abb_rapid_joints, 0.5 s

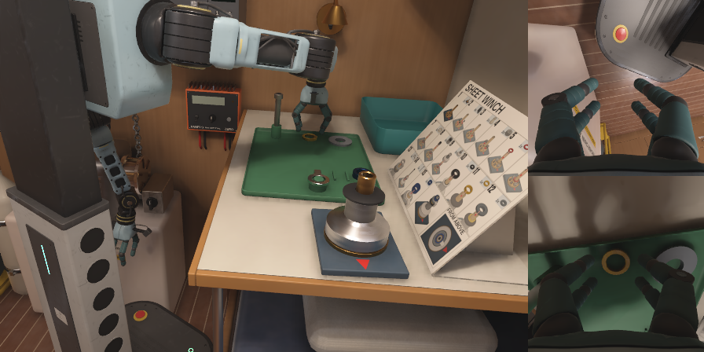R joints 79 32 -89 60 -95 81 -85, 592 -243 924, 0 0 -100, 38 -92 0, 56, tips 18 -36 131, 19 36 131, -19 36 131, -19 -36 131. L joints 16 4 -111 15 -96 25 -128, 159 202 463, -20 2 -98, -90 -40 18, 46, tips 19 31 131, 19 -31 131, -19 -31 131, -19 31 131. Torso joints 754. Base. Camera -466 -749 1358, 75 47 -47, 56 -83 5
T_ROB_R: MoveAbsJ [79.0,32.3,-89.2,59.9,-95.3,80.9,-84.8], vmax, fine, tool0;
T_ROB_R: g_MoveTo 56.3;
T_ROB_R: Set_thumb [18.1,-36.0,131.1];
T_ROB_R: Set_index [18.6,36.5,130.9];
T_ROB_R: Set_middle [-18.6,36.2,131.1];
T_ROB_R: Set_ring [-18.6,-36.1,130.8];
T_ROB_L: MoveAbsJ [15.9,3.7,-110.6,15.2,-96.1,24.8,-127.8], vmax, fine, tool0;
T_ROB_L: g_MoveTo 46.4;
T_ROB_L: Set_thumb [18.6,31.2,131.3];
T_ROB_L: Set_index [18.6,-31.3,131.0];
T_ROB_L: Set_middle [-18.6,-31.3,131.0];
T_ROB_L: Set_ring [-18.6,31.2,131.0];
Set_torso [754.2];
Set_base [0.0,0.0,0.0];

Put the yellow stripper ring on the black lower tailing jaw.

T_ROB_R: MoveAbsJ [78.4,32.2,-89.6,60.0,-95.9,80.0,-84.9], vmax, fine, tool0;
T_ROB_R: g_MoveTo 40.5;
T_ROB_R: Set_thumb [18.1,-32.0,131.1];
T_ROB_R: Set_index [18.6,29.5,130.9];
T_ROB_R: Set_middle [-18.6,29.2,131.1];
T_ROB_R: Set_ring [-18.6,-29.1,130.8];
T_ROB_L: g_MoveTo 46.5;
T_ROB_L: Set_thumb [18.6,31.4,131.3];
T_ROB_L: Set_index [18.6,-30.9,131.6];
T_ROB_L: Set_middle [-18.6,-30.9,131.6];
T_ROB_L: Set_ring [-18.6,31.6,131.6];
